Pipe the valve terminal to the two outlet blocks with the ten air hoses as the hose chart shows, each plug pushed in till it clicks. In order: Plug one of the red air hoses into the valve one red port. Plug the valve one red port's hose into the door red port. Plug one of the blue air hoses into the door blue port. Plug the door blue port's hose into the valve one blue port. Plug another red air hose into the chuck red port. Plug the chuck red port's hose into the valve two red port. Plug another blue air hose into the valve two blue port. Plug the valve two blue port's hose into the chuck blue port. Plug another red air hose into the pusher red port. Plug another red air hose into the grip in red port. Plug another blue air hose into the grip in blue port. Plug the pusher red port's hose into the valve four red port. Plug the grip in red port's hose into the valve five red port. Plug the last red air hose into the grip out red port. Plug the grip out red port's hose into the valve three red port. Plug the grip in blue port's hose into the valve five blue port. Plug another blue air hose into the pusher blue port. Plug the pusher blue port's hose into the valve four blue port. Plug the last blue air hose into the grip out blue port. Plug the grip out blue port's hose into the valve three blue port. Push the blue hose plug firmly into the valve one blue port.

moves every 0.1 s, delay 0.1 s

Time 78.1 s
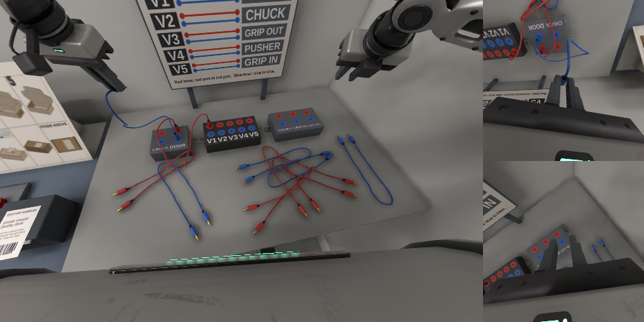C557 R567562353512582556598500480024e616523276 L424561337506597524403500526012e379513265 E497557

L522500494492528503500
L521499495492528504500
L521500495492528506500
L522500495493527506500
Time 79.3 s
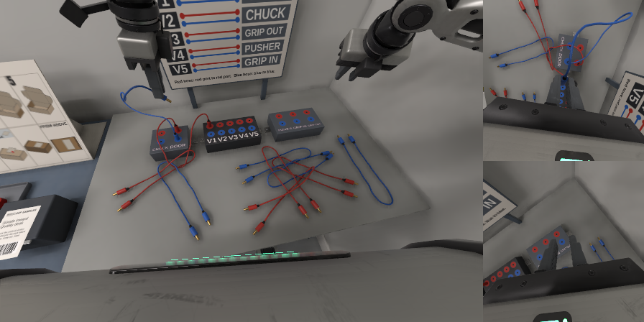C557 R567562353512582556598500480024e616522276 L452561331480598500497500600012e404506289 E497557

L520504499501527511500
L520504500502526511500e523492509
L521505501504526511500
L521508502505526511500
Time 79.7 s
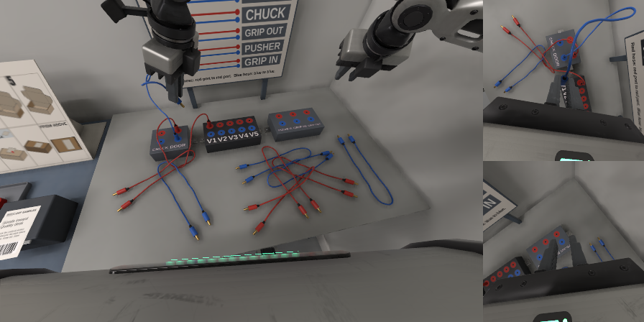C557 R567562353512582556598500480024e616522276 L462563331465592517542500591012e415503294 E497557

L520512504506526511500
L517517506507527510500
L513521508508527509500
L509523510509526509500
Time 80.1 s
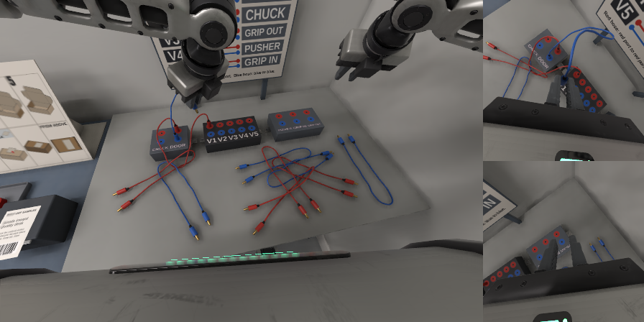C557 R567562353512582556598500480024e616522276 L468570334462584538571500570012e421505297 E497557

L507525511511526508500e504505503
L506528511512526506500
L504530511512525505500
L502532510512525505500
